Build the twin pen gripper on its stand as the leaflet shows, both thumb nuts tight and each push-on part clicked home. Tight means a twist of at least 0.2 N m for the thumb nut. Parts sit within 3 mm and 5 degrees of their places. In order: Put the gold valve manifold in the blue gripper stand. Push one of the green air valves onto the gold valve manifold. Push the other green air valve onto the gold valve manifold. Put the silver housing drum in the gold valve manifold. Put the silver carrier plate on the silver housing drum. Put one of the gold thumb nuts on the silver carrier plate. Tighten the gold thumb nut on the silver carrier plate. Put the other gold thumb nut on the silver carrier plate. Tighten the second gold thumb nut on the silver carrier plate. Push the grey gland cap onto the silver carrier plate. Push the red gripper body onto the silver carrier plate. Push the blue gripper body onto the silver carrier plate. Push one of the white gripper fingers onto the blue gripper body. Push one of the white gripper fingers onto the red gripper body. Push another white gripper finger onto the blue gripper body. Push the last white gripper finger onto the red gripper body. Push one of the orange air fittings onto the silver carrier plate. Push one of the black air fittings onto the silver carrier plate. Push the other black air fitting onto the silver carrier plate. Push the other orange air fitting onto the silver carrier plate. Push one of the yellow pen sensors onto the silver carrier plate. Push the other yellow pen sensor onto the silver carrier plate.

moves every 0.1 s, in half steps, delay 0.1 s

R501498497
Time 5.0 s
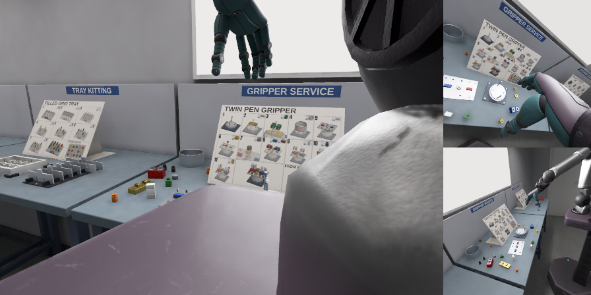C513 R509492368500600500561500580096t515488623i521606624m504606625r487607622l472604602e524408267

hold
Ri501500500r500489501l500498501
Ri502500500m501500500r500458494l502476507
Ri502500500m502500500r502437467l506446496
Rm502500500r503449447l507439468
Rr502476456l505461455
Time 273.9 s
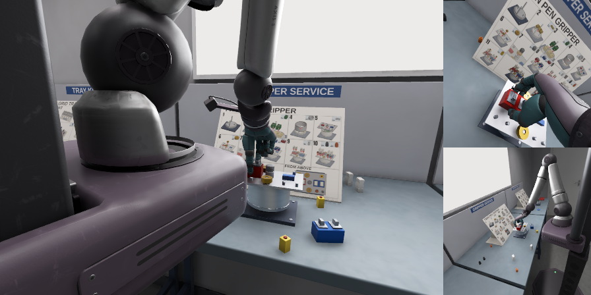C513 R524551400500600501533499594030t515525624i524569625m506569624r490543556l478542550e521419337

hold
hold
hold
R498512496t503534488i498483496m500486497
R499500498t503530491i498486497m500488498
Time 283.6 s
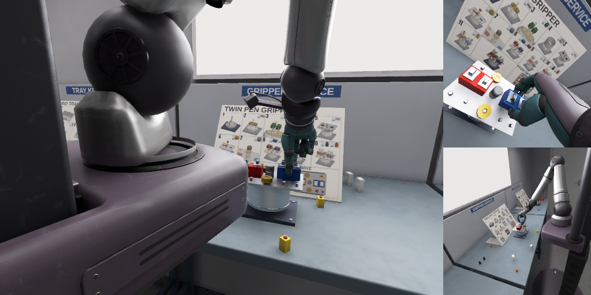C513 R546549391500600500534500594030t515525624i524570625m507570625r490542556l478542551e529422319

hold
R499500498
R499504498
R499508498
R497512499
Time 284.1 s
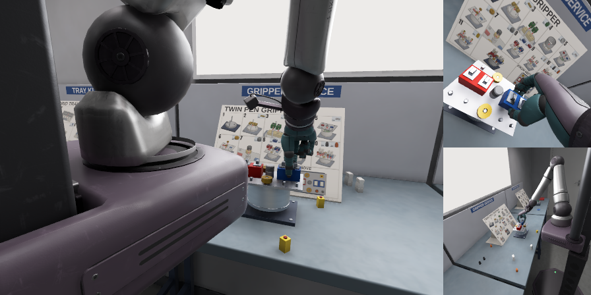C513 R546549391500600500534500594030t515525624i524570625m507570625r490542556l478542551e529423319

R497514499
R497518499
R499522498
R499526498
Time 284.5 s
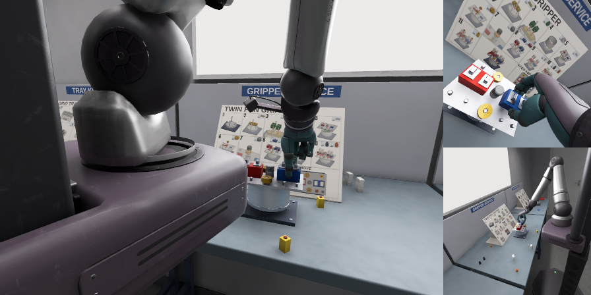C513 R546550392501600500534499594030t515525624i524570625m507570624r490542556l478542551e530423320

R499526498
R499528498
hold
hold
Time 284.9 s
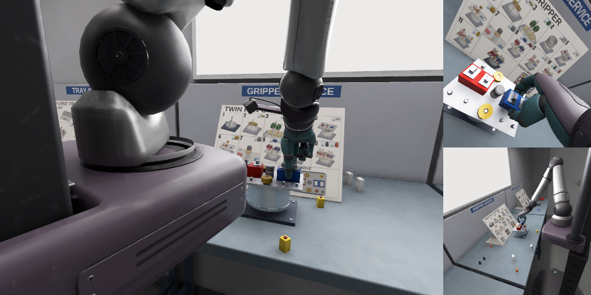C513 R546551392501600501534499594030t515524624i524569624m507569623r490542556l478542551e531424321

hold
R499512498t504535487i498484496m499485496r500501500
R499500498t503530490i498487497m499488497
R499494498t503527492i499488498m499489498
R500490500t502524493i499489498m500490498
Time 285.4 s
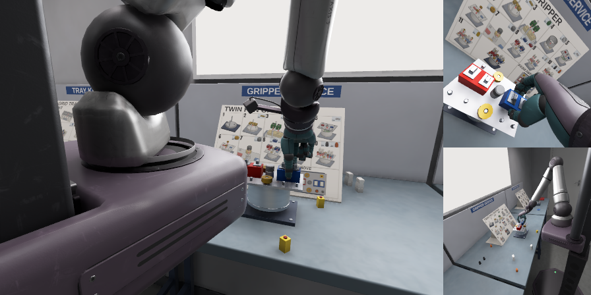C513 R546551392501600500534500594030t515524624i523569625m506569624r490543556l478542551e531424321

R500490500t502523494i499490498
Rt502522494m500491497
Rt502521495i499492498
Rm499492498
Rt501520495
Rm499493498
R499496498
R499498498t501515496i499494499m500494498
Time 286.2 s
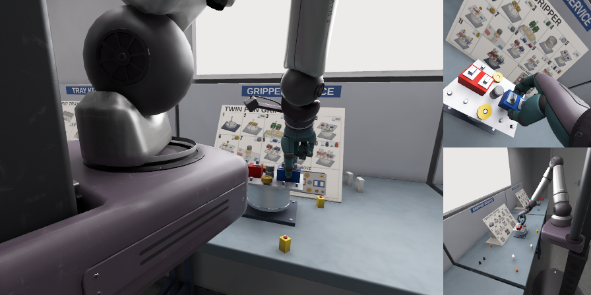C513 R546550392500600500534500594031t515523625i524569625m506569625r490543556l478542551e530423320

R499500498t500505499i500498499m500498499
Rt500499500i500501500m500501500
Rt500497500i500503500m500503500
Rt500495500i500505500m500505500
Ri500505500m500506500r500498504l500498503
Rt500498499i500502500m500503500r500499503
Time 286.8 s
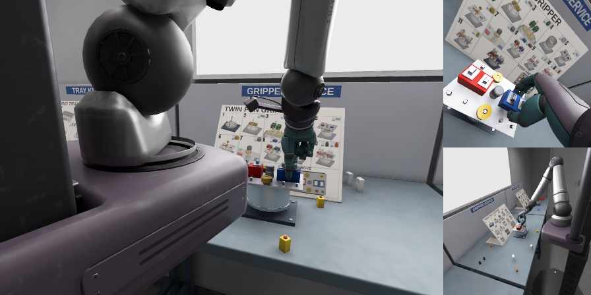C513 R546550392500600500534500594038t515520625i524572625m506572625r490543556l478542551e530423320

Rt500501499r500498507l501498506
Rm500499500r500500504l500499503
Rt500501500r500500504
Rr500500502l500500502
